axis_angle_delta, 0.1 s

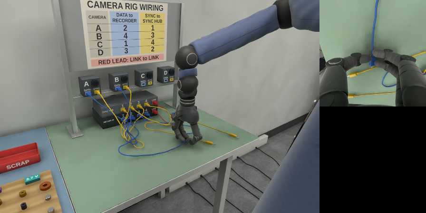R 665 -189 813, 1 -6 -100, 100 9 0, 4, tips 0 -15 158, 15 9 161, -15 16 161. Base. Camera 63 336 1296, 78 -50 -38, -53 -85 2

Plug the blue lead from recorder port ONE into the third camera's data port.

position: -0.5 0.3 -1.0; rotation: 0.13 -0.23 -0.96 0.3; gripper: 0.0; thumb: 0.0 1.4 -0.8; index: 0.0 -1.5 -0.9; middle: 0.0 -1.5 -0.8
base: 0.0 0.0 0.0
